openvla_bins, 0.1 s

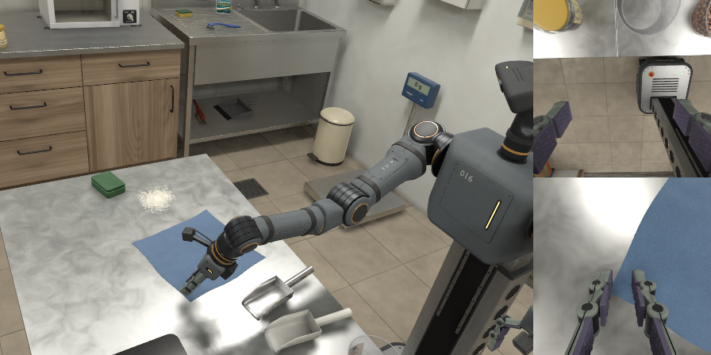R -183 257 1147, -58 59 56, 31 -48 82, 22. L 437 337 817, -14 83 54, -52 -53 67, 106. Camera 900, 14 -83 -54

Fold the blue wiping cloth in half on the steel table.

127 129 129 127 130 128 52 128 128 128 128 128 128 255
